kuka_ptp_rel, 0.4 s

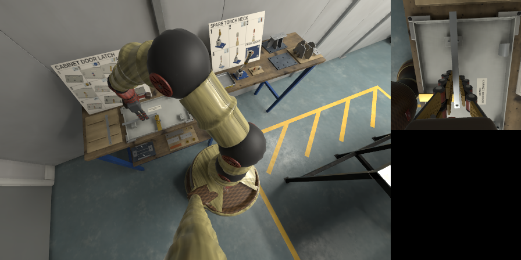R joints -30 9 30 92 -1 49 -55, 511 273 66, 0 -1 -100, 100 -9 0, 13. Torso joints 148. Base. Camera 30 169 755, 35 -18 -92, -44 -90 0

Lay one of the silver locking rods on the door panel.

PTP_REL {A1 -0.05, A2 0.13, A3 0.17, A4 0.06, A5 0.01, A6 -0.34, A7 0.05}
GRIP(7.0)
